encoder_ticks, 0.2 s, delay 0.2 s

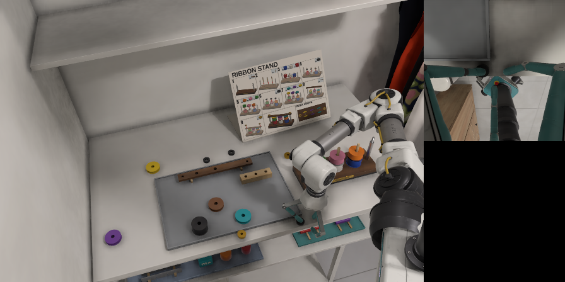R joints 54 85 -60 144 -102 86 53, 269 -267 -17, 0 0 -100, -99 -10 0, 42, tips 0 -27 168, 24 14 167, -24 13 167. Torso joints 253. Base. Camera 244 506 1133, 30 -65 -70, -93 -36 -7
2668,3015,1369,3692,882,3024,2653,42,0,-27,168,24,14,167,-24,13,167,253,0,0,2048

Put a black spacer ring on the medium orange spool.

2682,3015,1364,3691,893,3031,2653,42,0,-28,168,24,14,167,-24,13,167,253,0,0,2048
